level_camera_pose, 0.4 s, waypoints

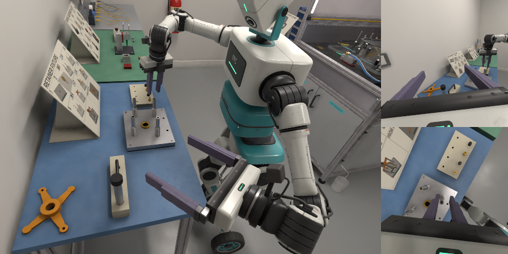R -103 551 895, -9 99 12, 82 1 58, 32. L 7 366 329, -81 7 58, 58 -2 81, 128. Base. Camera 709, 7 64 76, 99 -11 0
R474638474491599512582501558032 L502591332419507558558498581128 B500500500

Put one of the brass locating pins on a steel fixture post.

R470647486479597512551501586032 L502591332419507558558498582128
